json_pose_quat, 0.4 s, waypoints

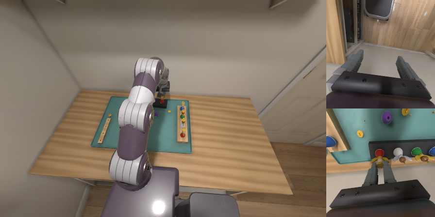R -1 -724 921, 3 -21 -98, 100 8 1, 20. L 403 88 1075, 0 0 -100, 0 100 0, 94. Base. Head -86 52. Camera -54 -78 1596, 4 -61 -79, -100 -7 0
{"right": {"position": [-0.001, -0.724, 0.921], "rotation": [0.081, 0.673, 0.732, -0.069], "gripper": 0.020}, "left": {"position": [0.403, 0.088, 1.075], "rotation": [0.001, 0.000, -1.000, -0.001], "gripper": 0.094}, "base": [0.000, 0.000, 0.000], "head": [-1.499, 0.909]}

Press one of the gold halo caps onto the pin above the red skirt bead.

{"right": {"position": [-0.001, -0.724, 0.920], "gripper": 0.035}, "left": {"rotation": [0.000, 0.000, -1.000, 0.000]}, "head": [-1.497, 0.909]}
